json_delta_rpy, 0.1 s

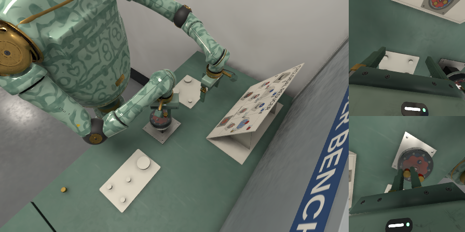R 360 -17 115, 0 -1 -100, -91 -42 1, 19. L 494 186 111, 0 0 -100, -27 -96 0, 108. Base. Camera 582 -405 806, -22 49 -84, 91 41 -1

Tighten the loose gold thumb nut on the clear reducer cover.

{"right": {"position": {"x": 0.7, "y": 0.2, "z": 0.0}, "rotation": {"roll": -0.1, "pitch": -0.1, "yaw": -12.4}, "grip": 0.08}}
